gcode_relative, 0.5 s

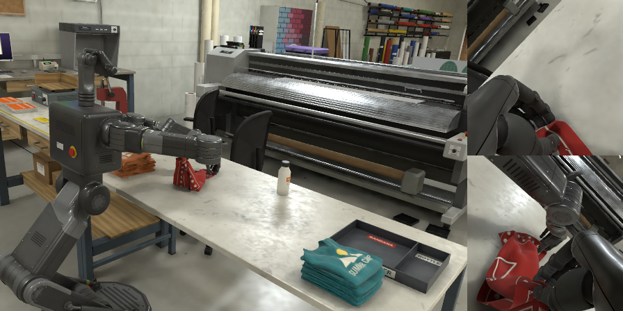R 392 -152 164, 21 8 -97, 91 35 22, 0, tips 14 37 125, 21 51 126, 3 51 126, -13 47 122, -28 49 109. L 643 -121 15, 1 -1 -100, -97 25 -1, 14, tips 15 -31 124, 21 -59 126, 4 -61 126, -12 -61 122, -27 -62 109. Base. Camera -858 -1490 778, 73 60 -31, 65 -76 6

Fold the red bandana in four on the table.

T1 G91 G1 X-0.3 Y0.1 Z0.1
T2 G91 G1 X-0.9 Y0.3 Z0.8 A0.0 B0.0 C0.0 S0.0
T2 M100 (thumb) -0.1 -6.6 0.2
T2 M100 (index) 0.2 8.9 -0.1
T2 M100 (middle) -0.1 9.0 0.4
T2 M100 (ring) 0.0 9.5 0.2
T2 M100 (little) -0.3 7.9 0.1
